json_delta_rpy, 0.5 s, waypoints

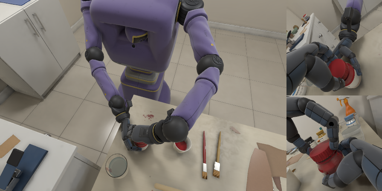R 667 205 36, 11 93 -34, 99 -11 1, 53, tips 16 6 105, 26 75 106, 7 75 106. L 668 204 91, 0 -1 -100, -13 99 -1, 44, tips 15 -10 105, 26 -70 107, 7 -70 107. Camera 841 268 649, -54 -17 -83, -31 95 0

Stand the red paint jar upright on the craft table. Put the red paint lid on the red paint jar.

{"right": {"position": {"x": 1.1, "y": -1.9, "z": -1.2}, "rotation": {"roll": -0.5, "pitch": 0.2, "yaw": 0.0}, "grip": 0.46, "thumb": {"thumb_x": 1.0, "thumb_y": 31.4, "thumb_z": -5.9}, "index": {"index_x": 0.0, "index_y": -22.0, "index_z": -4.8}, "middle": {"middle_x": 0.0, "middle_y": -12.0, "middle_z": -1.8}}, "left": {"position": {"x": -0.4, "y": -0.1, "z": -0.8}, "rotation": {"roll": 0.4, "pitch": 0.2, "yaw": 0.1}, "grip": 0.76, "thumb": {"thumb_x": 0.6, "thumb_y": 14.0, "thumb_z": -0.1}, "index": {"index_x": 0.0, "index_y": -13.1, "index_z": 0.1}, "middle": {"middle_x": 0.0, "middle_y": -13.1, "middle_z": 0.1}}}
